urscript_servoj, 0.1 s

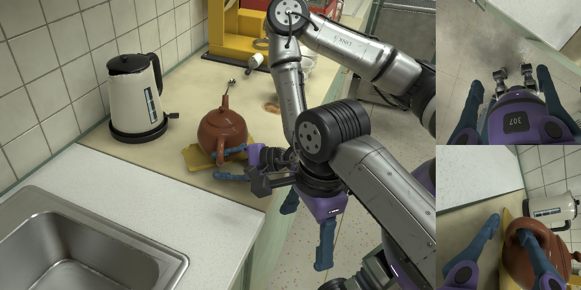R joints -62 140 26 131 21 -94 -88, 483 -368 45, 77 -54 -34, -12 -65 75, 34. L joints 99 4 -80 84 -82 101 -99, 443 -41 162, 0 0 -100, 0 -100 0, 100. Torso joints 165. Camera 687 244 623, -25 -74 -62, -95 31 0
servoj([-1.0836, 2.4495, 0.4453, 2.2942, 0.3737, -1.6425, -1.5439]) # right
rq_move(168) # right
servoj([1.7220, 0.0776, -1.3956, 1.4702, -1.4369, 1.7702, -1.7217]) # left
rq_move(0) # left
set_torso([0.165])

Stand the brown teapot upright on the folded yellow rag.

servoj([-1.0773, 2.4669, 0.4694, 2.3716, 0.4086, -1.7188, -1.5200]) # right
